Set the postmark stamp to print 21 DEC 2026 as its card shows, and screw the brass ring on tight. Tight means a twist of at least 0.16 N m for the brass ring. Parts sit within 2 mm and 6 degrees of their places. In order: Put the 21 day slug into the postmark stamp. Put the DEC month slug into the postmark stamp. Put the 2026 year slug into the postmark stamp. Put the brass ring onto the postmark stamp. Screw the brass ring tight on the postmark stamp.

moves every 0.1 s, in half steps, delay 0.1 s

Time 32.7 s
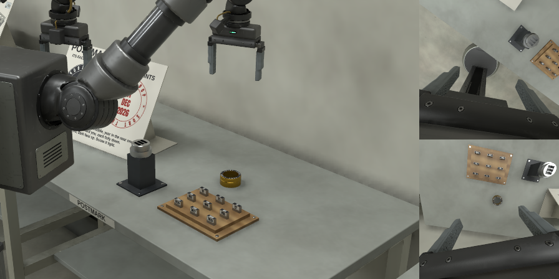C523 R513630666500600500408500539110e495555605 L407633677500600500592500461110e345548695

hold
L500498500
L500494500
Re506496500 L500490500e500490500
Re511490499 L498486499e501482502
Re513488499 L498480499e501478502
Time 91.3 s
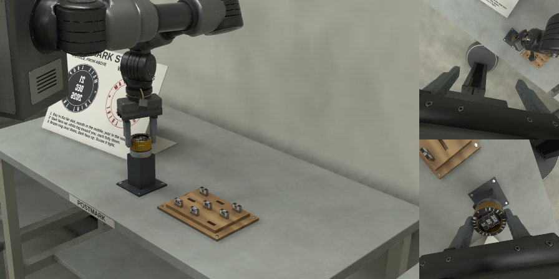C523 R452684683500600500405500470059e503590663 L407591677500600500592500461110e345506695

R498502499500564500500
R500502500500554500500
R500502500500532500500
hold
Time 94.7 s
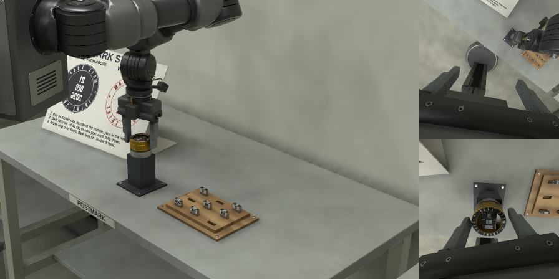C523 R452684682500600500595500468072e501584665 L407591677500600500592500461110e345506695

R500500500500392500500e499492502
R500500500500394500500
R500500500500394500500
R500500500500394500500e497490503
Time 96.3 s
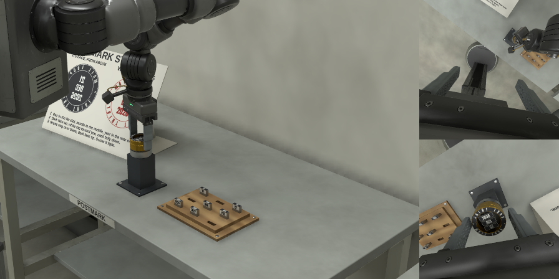C523 R452684683500600500438500579072e499579668 L407591677500600500592500461110e346505696

R500500500500470500500
R500500500500488500500
hold
R499500498500500500497
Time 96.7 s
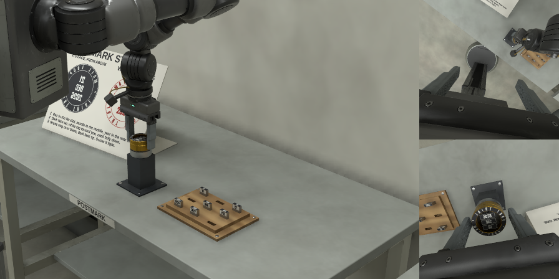C523 R452684683500600500428500569072e499579668 L407591677500600500592500461110e346505695

hold
hold
R500498500500500500497
hold
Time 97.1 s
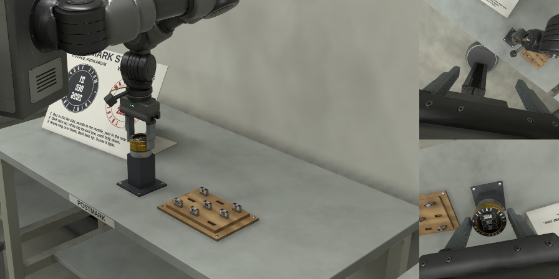C523 R452684682500600500428500569066e499579668 L407591677500600500592500461110e346505695

R500500500500500500497
R500500500
R500500500500500500497
hold
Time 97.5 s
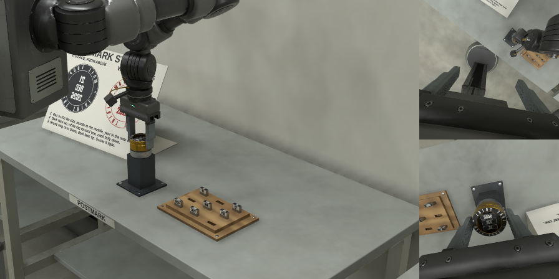C523 R452684683500600500428500569060e499579668 L407591677500600500592500461110e346505695

R500500500500500500497
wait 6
R500502500
hold
hold
R500502500500520500500
R500502500500542500500
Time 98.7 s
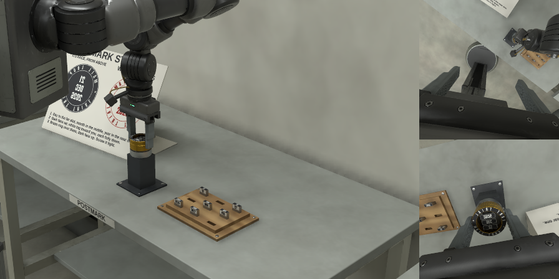C523 R452684683500600500429500570059e499579667 L407591677500600500592500461110e346505695

R500502500500556500500
R502502501500562500500e500504500
R500502500500568500500
R500502500500574500500
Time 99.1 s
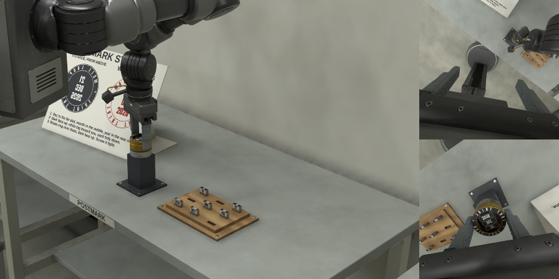C523 R452684683500600500461500592059e500580667 L407591677500600500592500461110e346505696

R500502500500580500500
R500502500500584500500e502504499 Le500502500
R500502500500588500500
R500502500500590500500
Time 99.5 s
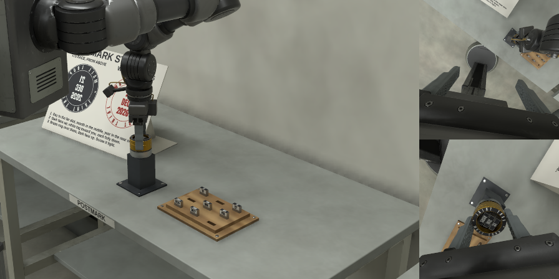C523 R452684682500600500517500599059e500581667 L407591677500600500592500461110e346505696

R500502500500594500500
R500502500500600500500e502508499
R500502500500602500500
R500502500500602500500
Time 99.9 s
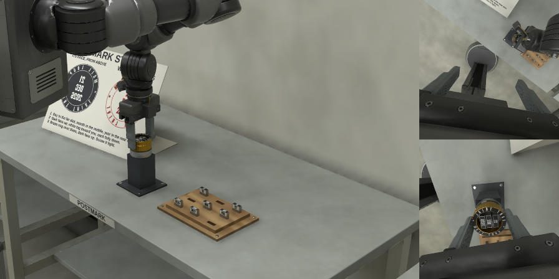C523 R452684682500600500575500566059e501583666 L407591677500600500592500461110e346505696

R500502500500606500500e505508497
R501502498500608500500
R501502498500610500500
R501502498500610500500e505506497
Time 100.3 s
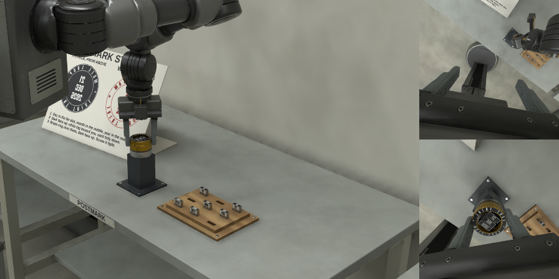C523 R452684682500600500600500497059e502584665 L407591677500600500592500461110e346506695

R500502500500610500500
R500502500500610500500
R500502500500608500500
R500502500500606500500
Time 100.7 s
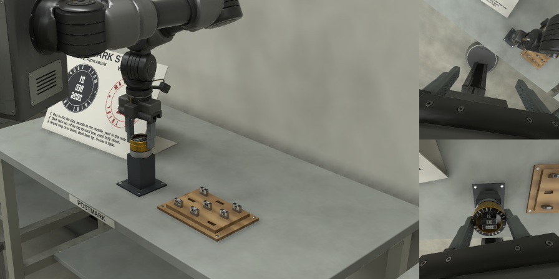C523 R452685682500600500570500428059e502586664 L407591677500600500592500461110e345506695

R500502500500608500500e501508498
R500502500500606500500
R500504500500602500500
R500504500500600500500e500504500
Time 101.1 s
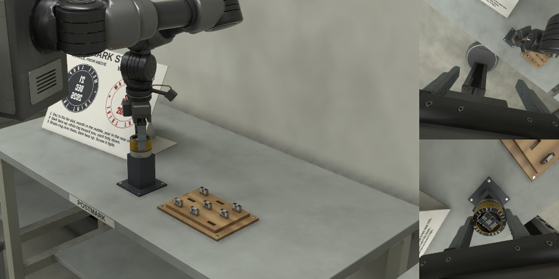C523 R452685682500600500502500400059e503588664 L407591677500600500592500461110e346506695

R500504500500596500500
R500504500500594500500
R500504500500588500500
R500504500500586500500
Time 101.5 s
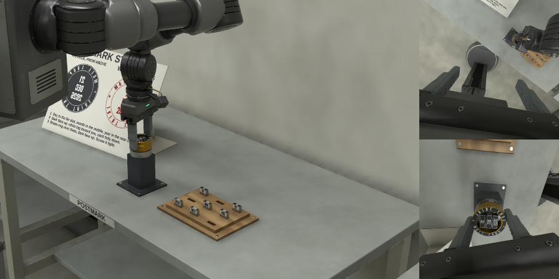C523 R452685682500600500439500421059e503589663 L407591677500600500592500461110e346506695

R500504500500582500500
R500504500500578500500
R500504500500572500500e500502500
R500504500500564500500
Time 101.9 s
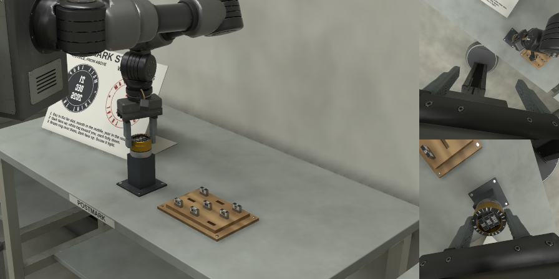C523 R452685683500600500406500467059e503590663 L407591677500600500592500461110e346506695

R500504500500558500500
R500504500500550500500
R500504500500532500500
hold
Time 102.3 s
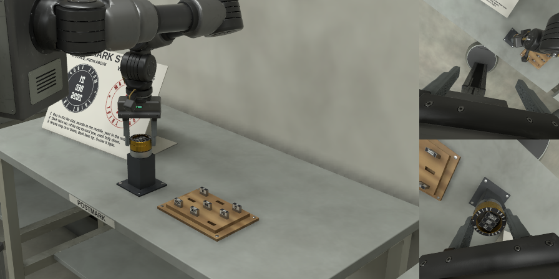C523 R452685683500600500400500505059e503591663 L407591677500600500592500461110e346506695

hold
hold
R500502500
R500502500500498500513
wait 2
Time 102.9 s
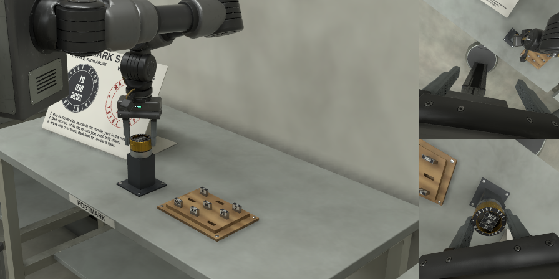C523 R452685683500600500400500508061e503591663 L407591677500600500592500461110e346506695

hold
R500500500500496500500
R498500499500480500500
R498500499500460500500
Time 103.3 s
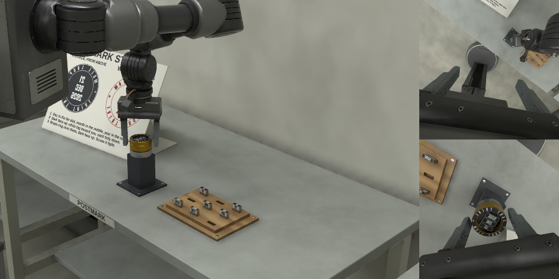C523 R452685683500600500400500502072e503591663 L407591677500600500592500461110e346506695

R500500500500446500500
R500500500500440500500
R500500500500434500500e499488504
R500500500500428500500
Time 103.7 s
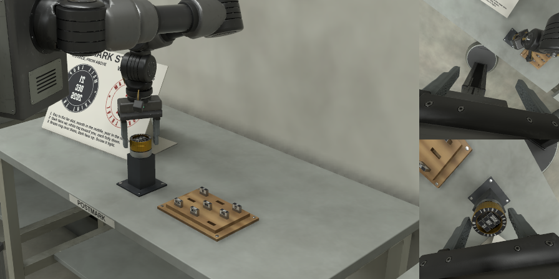C523 R452685682500600500408500461072e503590663 L407591677500600500592500461110e345506695

R500498500500422500500
R498498499500416500500
R500500500500414500500
R500500500500410500500
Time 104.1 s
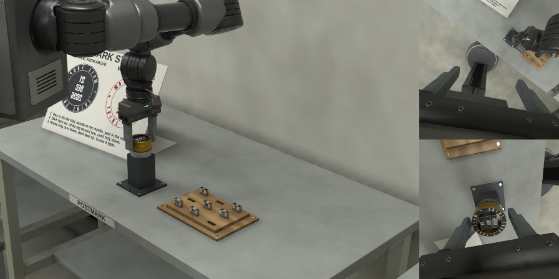C523 R452685682500600500445500417072e503589664 L407591677500600500592500461110e345506695

R500500500500406500500e497492503
R498500499500402500500
R500500500500400500500
R500500500500396500500e497492503
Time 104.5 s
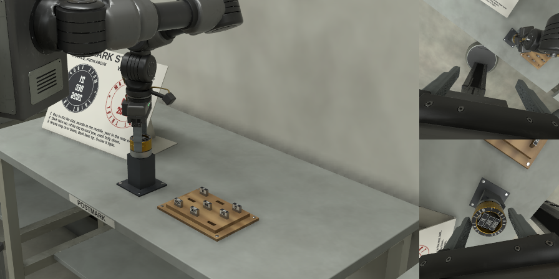C523 R452685682500600500510500401072e502588664 L407591677500600500592500461110e345506695

R500500500500394500500
R500500500500392500500
R501500498500394500500e499490502
R500500500500392500500
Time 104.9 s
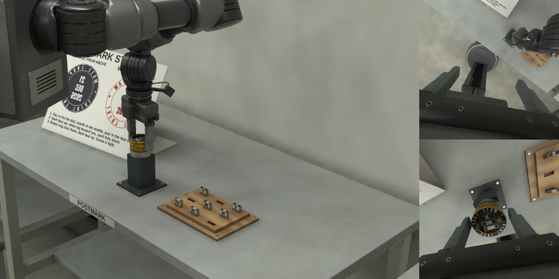C523 R452685682500600500575500434072e502586665 L407591677500600500592500461110e345506695

R500500500500390500500
R500500500500392500500e499490504
R500498500500392500500
R500498500500392500500
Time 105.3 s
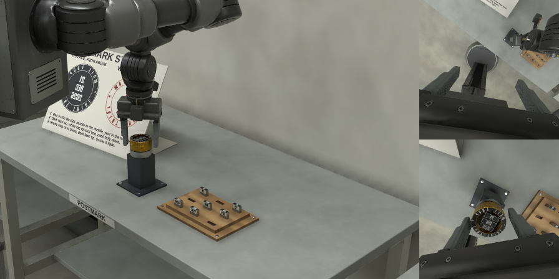C523 R452685682500600500600500506072e501584666 L407591677500600500592500461110e345506695

R500498500500394500500
R500500500499396502500e499490504
R500500500499398502500
R500500500500400500500
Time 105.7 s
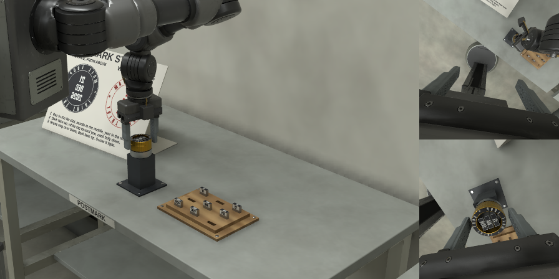C523 R452685682500600500569500572072e501582666 L407591677500600500592500461110e345506695

R500500500500404500500
R500500500500406500500
R500500500500410500500e497486503
R498500499500414500500
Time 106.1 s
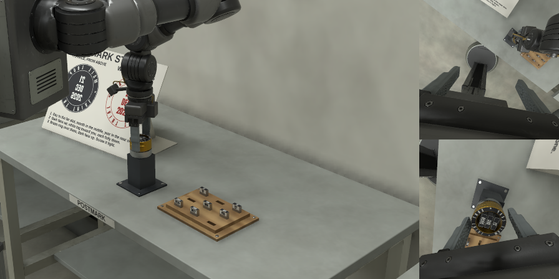C523 R453685682500600500509500600072e500581667 L407591677500600500592500461110e346506695

R498498499500420500500
R500498500500424500500
R500498500500428500500
R500500500500436500500
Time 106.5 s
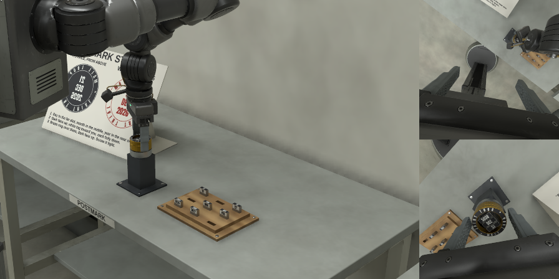C523 R452685682500600500457500590072e499580667 L407591677500600500592500461110e346506695

R500500500500442500500
R500500500500450500500
R500500500500470500500
R500500500500488500500
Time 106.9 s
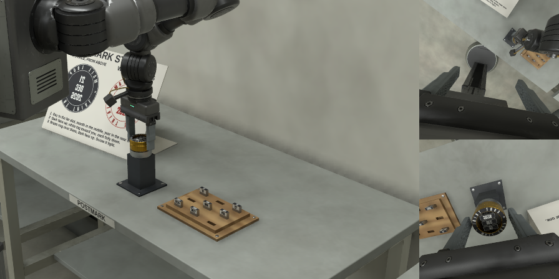C523 R452685682500600500429500570072e499580667 L407591677500600500592500461110e346506695

hold
R500500500500500500497
hold
hold
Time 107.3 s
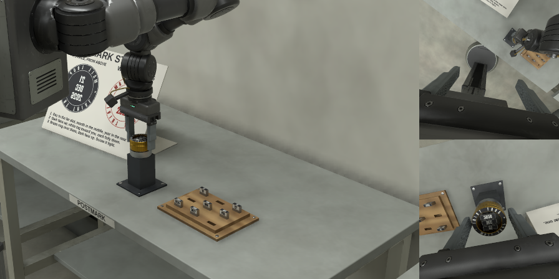C523 R452685683500600500428500569069e499580667 L407591677500600500592500461110e346506695

R500500500500500500497
hold
R500500500500500500497
hold
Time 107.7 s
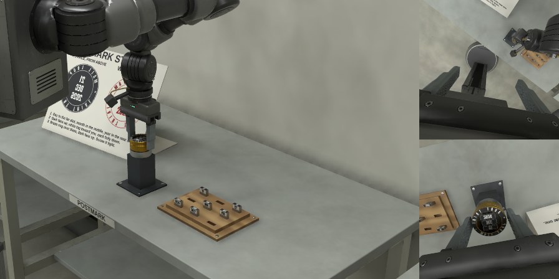C523 R452685683500600500428500569063e499580667 L407591677500600500592500461110e346506695

R498500499500500500497
hold
R500498500500500500497
R500498500
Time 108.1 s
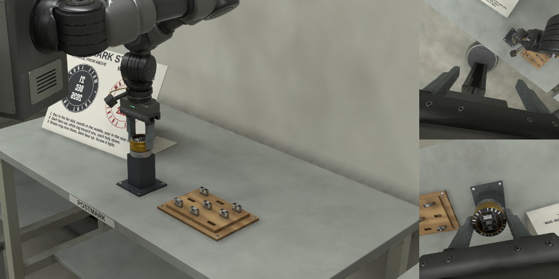C523 R452685683500600500428500569058e499580667 L407591677500600500592500461110e346506695

R500498500500500500497
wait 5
R500496500
hold
hold
R500496500500520500500e498492501
R500496500500540500500
R500498500500552500500
